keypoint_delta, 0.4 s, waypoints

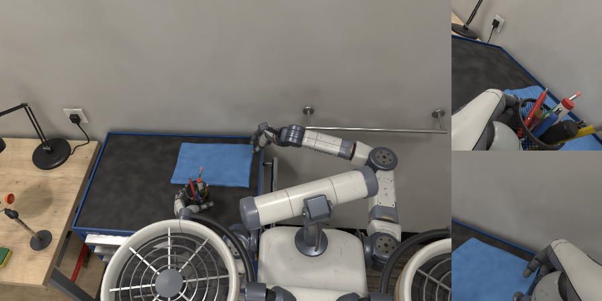R 3 1087 831, -58 81 -8, -6 6 100, 12, tips 16 28 124, 15 67 126, 6 43 75, -10 40 66, -21 39 59. L -204 1177 688, 55 37 75, 80 1 -60, 96, tips 15 12 123, 21 -106 124, 4 -106 125, -13 -107 121, -28 -103 103. Camera 1239, -7 80 60, 100 9 0

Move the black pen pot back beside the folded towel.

R500500500t500500500i500500500m500501500r500500499l500500500 L475487466t500500500i500499500m500499501r500500500l500498500
